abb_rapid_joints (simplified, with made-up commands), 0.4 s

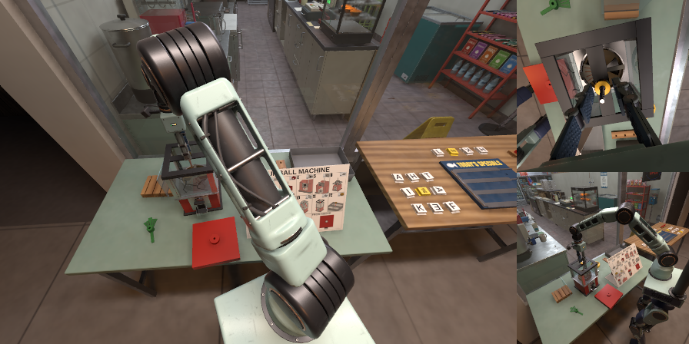R joints -20 41 -11 75 8 64 106, 605 135 314, 0 0 -100, 99 -14 0, 36. Torso joints 430. Base. Camera -9 104 823, 60 -26 -75, -40 -92 0
MoveAbsJ [-19.7,41.1,-10.6,75.2,7.8,64.3,106.4], v10, fine, tool0;
g_MoveTo 36.0;
Set_torso [430.0];
Set_base [0.0,0.0,0.0];

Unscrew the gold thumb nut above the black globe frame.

MoveAbsJ [-22.2,41.4,-14.6,75.3,10.8,64.6,123.3], v40, fine, tool0;
g_MoveTo 0.0;
Set_base [0.1,-0.2,0.0];
